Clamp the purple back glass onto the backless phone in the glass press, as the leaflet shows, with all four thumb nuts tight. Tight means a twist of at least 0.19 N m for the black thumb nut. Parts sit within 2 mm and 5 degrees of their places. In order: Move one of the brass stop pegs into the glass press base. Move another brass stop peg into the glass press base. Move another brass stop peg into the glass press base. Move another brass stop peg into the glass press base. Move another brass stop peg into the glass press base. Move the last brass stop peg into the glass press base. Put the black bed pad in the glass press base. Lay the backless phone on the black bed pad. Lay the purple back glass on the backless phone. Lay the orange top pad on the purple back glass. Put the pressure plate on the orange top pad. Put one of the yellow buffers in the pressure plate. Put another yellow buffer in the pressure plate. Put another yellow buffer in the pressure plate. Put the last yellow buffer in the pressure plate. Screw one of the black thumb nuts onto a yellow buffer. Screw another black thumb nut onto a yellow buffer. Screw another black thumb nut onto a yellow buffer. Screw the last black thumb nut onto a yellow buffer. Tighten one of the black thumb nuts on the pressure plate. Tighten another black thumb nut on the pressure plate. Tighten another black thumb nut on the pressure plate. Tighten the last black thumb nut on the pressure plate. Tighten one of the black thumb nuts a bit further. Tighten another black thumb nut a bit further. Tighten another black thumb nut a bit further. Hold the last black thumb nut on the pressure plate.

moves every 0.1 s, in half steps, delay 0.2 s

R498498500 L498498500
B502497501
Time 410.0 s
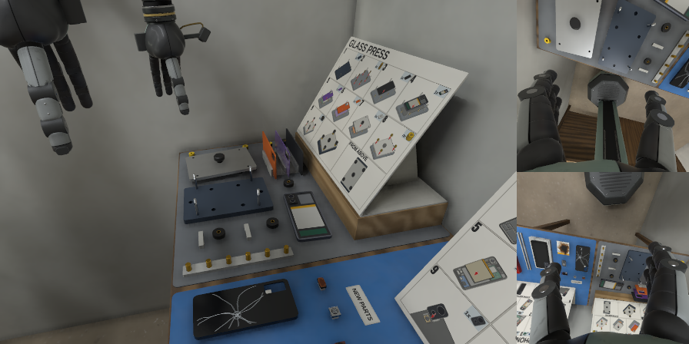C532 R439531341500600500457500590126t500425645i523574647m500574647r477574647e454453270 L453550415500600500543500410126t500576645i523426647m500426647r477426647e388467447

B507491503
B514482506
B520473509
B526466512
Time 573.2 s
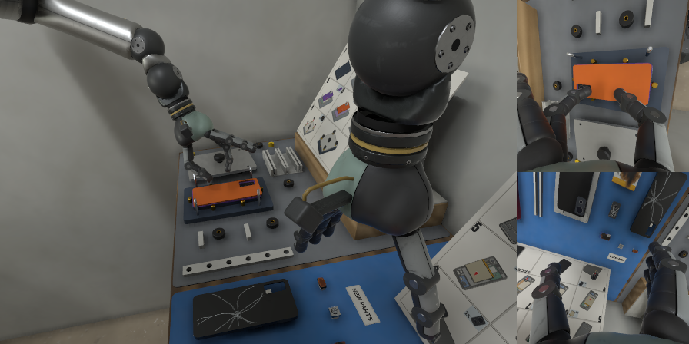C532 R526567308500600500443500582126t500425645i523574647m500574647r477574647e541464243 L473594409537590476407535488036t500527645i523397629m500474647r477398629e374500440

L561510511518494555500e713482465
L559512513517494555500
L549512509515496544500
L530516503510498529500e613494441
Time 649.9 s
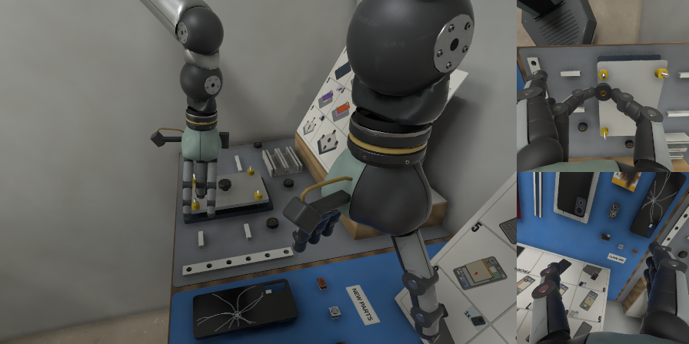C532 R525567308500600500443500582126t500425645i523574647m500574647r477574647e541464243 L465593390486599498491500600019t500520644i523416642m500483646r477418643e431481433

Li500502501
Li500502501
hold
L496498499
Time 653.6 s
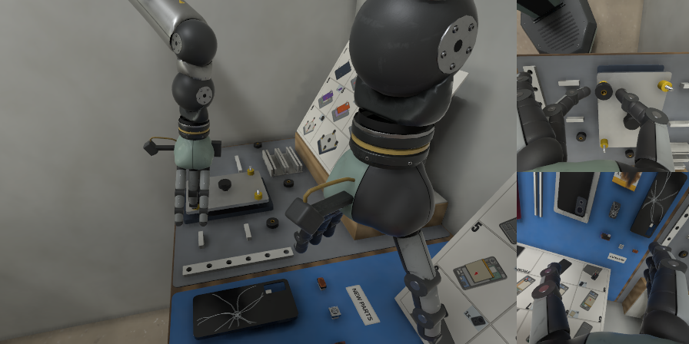C532 R525567308500600500443500582126t500425645i523574647m500574647r477574647e541464243 L461597389486599498490500600037t500529645i523401632m500474646r477401632e429485434

L498488500i500499499
L500482498
L505480497500496500500t500499500m500501500
L530492494500474500500t500497499i500500501m500504499r500501501
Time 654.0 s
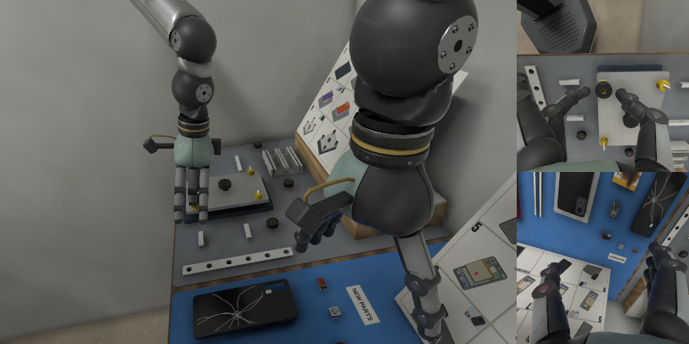C532 R526567308500600500443500582126t500425645i523574647m500574647r477574647e541464243 L461596389486599498490500600038t500529645i523398629m500473646r477398629e429484434

L561508491500450500500t500499500i500499500m500501500r500500499e534510485
L585518486500434502500
L598522483500426500500r500499499
L605524480500420500500
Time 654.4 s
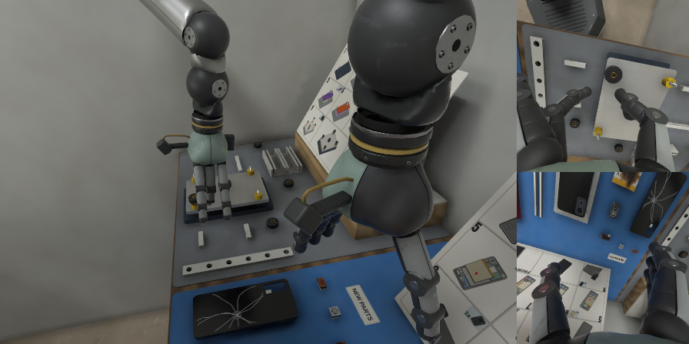C532 R525567308500600500443500582126t500425645i523574647m500574647r477574647e541464243 L470595388486599495465500594034t500527645i523397629m500475646r477399630e432484433

L601524479500420500500r500500501
L600524481500420498500r500500501e549542466
L589524485500428498500e542538466
L556522490500456498500e528528475
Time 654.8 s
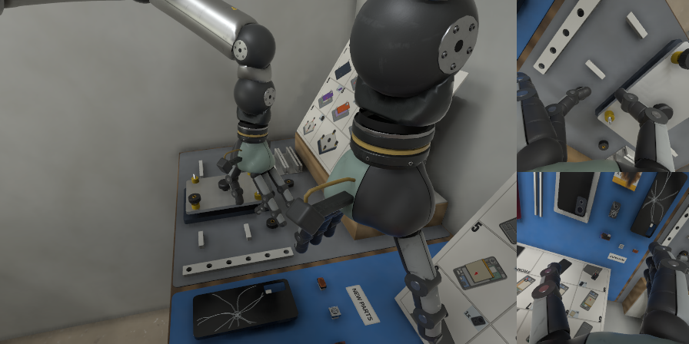C532 R526567308500600500443500582126t500425645i523574647m500574647r477574647e541464243 L494601383491599488418499557035t500528645i523399630m500475646r477397629e444493426

L519518496
L502508500500498498500
Lr500498498
hold
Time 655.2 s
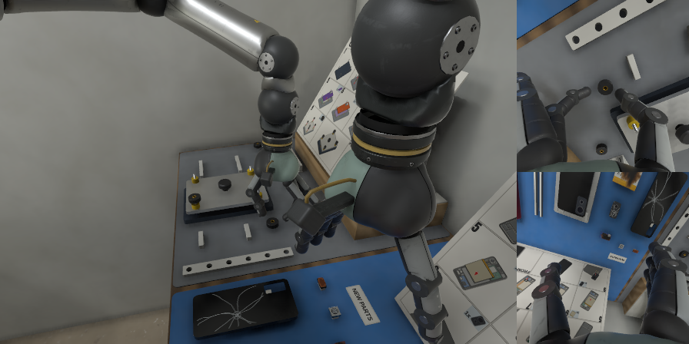C532 R526567308500600500443500582126t500425645i523574647m500574647r477574647e541464243 L504605381494599486406499533035t500528645i523399630m500475646r477399631e450498421

L498500500
hold
L494506499
L490512500500500498500
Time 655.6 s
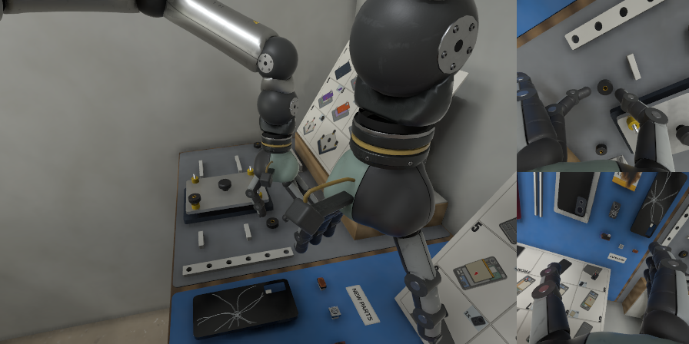C532 R526567308500600500443500582126t500425645i523574647m500574647r477574647e541464243 L504606381495599486406500533035t500528645i523399630m500475646r477399631e450499421

L491516502
L495518503t500498500m500501500r500498498
L498514502i500499499m500503500r500499499
L498508500t500494498i500501501m500508498r500501500
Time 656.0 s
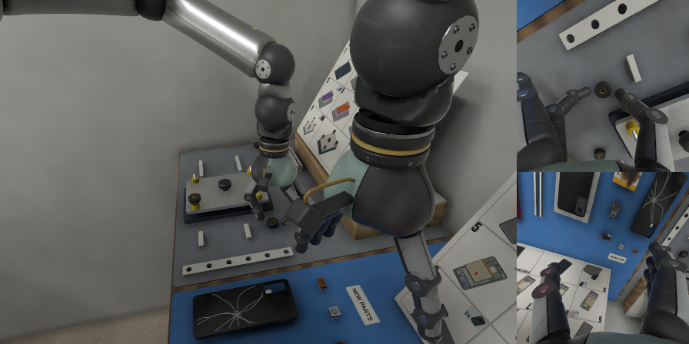C532 R526567308500600500443500582126t500425645i523574647m500574647r477574647e541464243 L503608382495599486406500533035t500528645i523399630m500475646r477399631e449500422

L498504500t500499500i500499499m500500501r500498498
Li500498498r500496496
Lm500497501r500497498
Lt500498501m500502501r500496496
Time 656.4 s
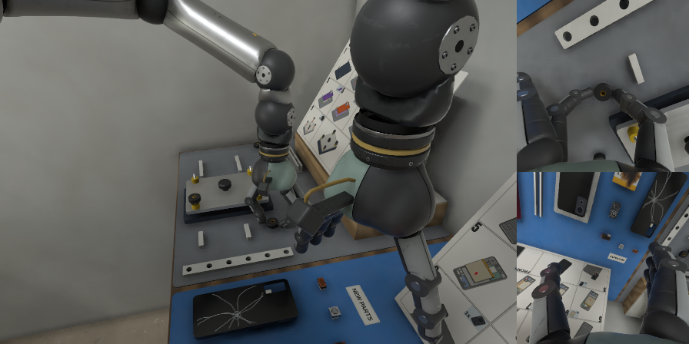C532 R526567308500600500443500582126t500425645i523574647m500574647r477574647e541464243 L503611382495599486406500533028t500524644i523399631m500478646r477402633e449502421

Lt500496500m500505500r500497497
hold
Lt500495500m500506500
L498498500t500495500m500506500
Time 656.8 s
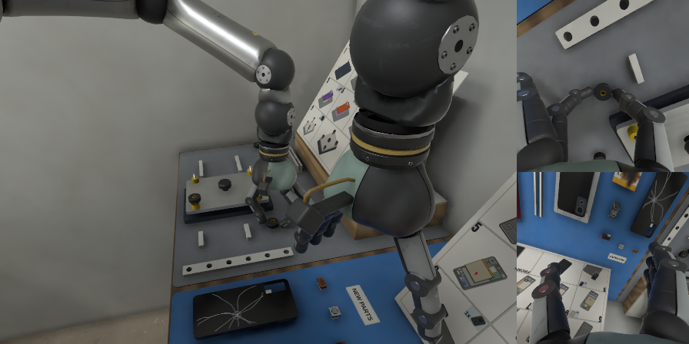C532 R526567308500600500443500582126t500425645i523574647m500574647r477574647e541464243 L503610382495599486406500533026t500523645i523399631m500479647r477398630e449502421

L498494500t500500501m500501500
L496492499t500497499i500499499m500507497r500501501
L498490500t500493497i500502501m500513494r500505504
L498488500t500489496i500505504m500517493r500506505
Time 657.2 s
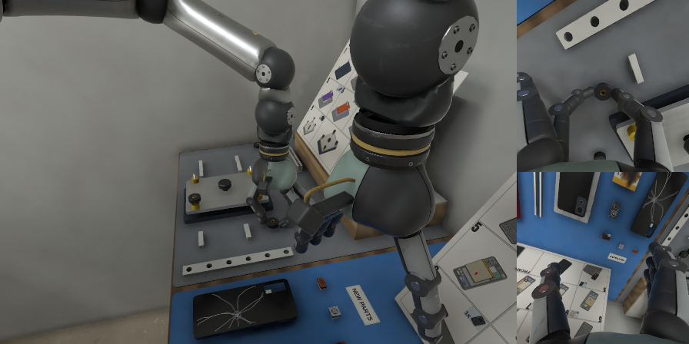C532 R526567308500600500443500582126t500425645i523574647m500574647r477574647e541464243 L503610382495599486406500533023t500522646i523399631m500481648r477398629e449502421

L496486499i500507505m500515494r500506505
L496478501t500492498i500505504m500511497r500506505
L496468507t500495498i500503502m500507498r500506505
L496448520i500499499r500507505
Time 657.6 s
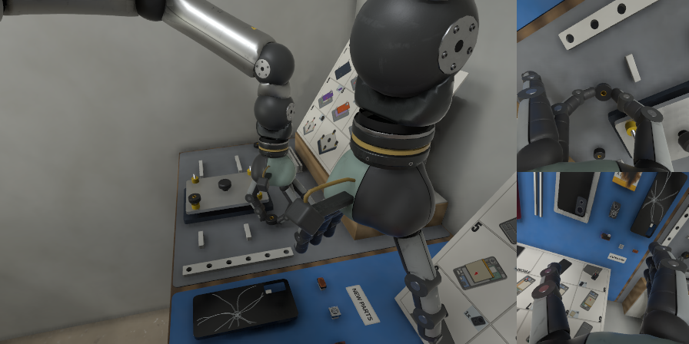C532 R526567308500600500443500582126t500425645i523574647m500574647r477574647e541464243 L503607382495599486406500533020t500521645i523408638m500483646r477403634e449500422

L491422533r500507504e475448519
L481424557i500500499r500503502e465444529
L469458585i500502501m500509497r500504502
L468494579i500504503m500508498r500505503
